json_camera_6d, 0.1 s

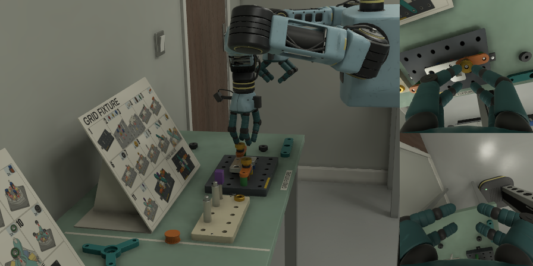R 260 -169 1974, 4 95 30, 87 11 -48, 30, tips 19 -23 109, 19 23 109, -19 23 109, -19 -22 109. L 126 14 1598, 5 95 30, 50 -28 82, 15, tips 19 16 131, 19 -16 131, -19 -15 131, -19 15 131. Base. Camera 596, -5 -95 -30
{"right": {"position": [0.260, -0.169, 1.974], "rotation": [0.491, -0.280, 0.825, 0.870, 0.109, -0.481], "gripper": 0.030, "thumb": [0.019, -0.023, 0.109], "index": [0.019, 0.023, 0.109], "middle": [-0.019, 0.023, 0.109], "ring": [-0.019, -0.022, 0.109]}, "left": {"position": [0.126, 0.014, 1.598], "rotation": [-0.863, -0.108, 0.493, 0.503, -0.280, 0.818], "gripper": 0.015, "thumb": [0.019, 0.016, 0.131], "index": [0.019, -0.016, 0.131], "middle": [-0.019, -0.015, 0.131], "ring": [-0.019, 0.015, 0.131]}, "base": [0.000, 0.000, 0.000]}

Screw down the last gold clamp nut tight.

{"right": {"position": [0.260, -0.168, 1.974], "rotation": [0.491, -0.281, 0.825, 0.870, 0.110, -0.481], "gripper": 0.030, "thumb": [0.019, -0.023, 0.109], "index": [0.019, 0.024, 0.109], "middle": [-0.019, 0.023, 0.108], "ring": [-0.019, -0.022, 0.109]}, "left": {"position": [0.128, 0.013, 1.604], "rotation": [-0.983, -0.009, 0.185, 0.179, -0.301, 0.937], "gripper": 0.016, "thumb": [0.019, 0.016, 0.131], "index": [0.019, -0.016, 0.131], "middle": [-0.019, -0.015, 0.131], "ring": [-0.019, 0.016, 0.131]}, "base": [0.000, 0.000, 0.000]}
